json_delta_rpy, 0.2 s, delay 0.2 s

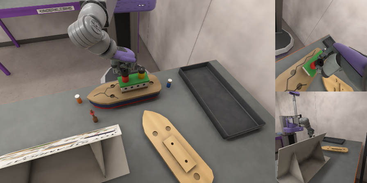R 679 -56 175, 1 0 -100, -40 91 0, 20, tips 15 30 121, 24 64 123, 6 66 123, -8 28 65, -17 31 57. Base. Camera 1102 -79 574, -61 11 -79, 17 99 1

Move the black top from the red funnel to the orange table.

{"arm": {"position": {"x": -0.4, "y": -0.8, "z": 0.0}, "grip": 0.06}}
